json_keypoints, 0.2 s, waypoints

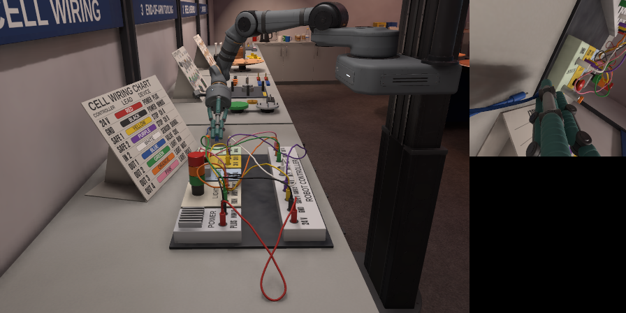R 557 -79 58, 0 80 -60, -92 24 31, 16. Base. Camera 458 1173 475, 3 -93 -37, -100 -2 -2
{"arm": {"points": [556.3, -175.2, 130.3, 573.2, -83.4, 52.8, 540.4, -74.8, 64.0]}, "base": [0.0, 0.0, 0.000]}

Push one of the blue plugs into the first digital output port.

{"arm": {"points": [560.2, -170.4, 151.0, 568.1, -77.9, 73.7, 540.3, -74.4, 80.3]}, "base": [0.0, -0.3, 0.000]}
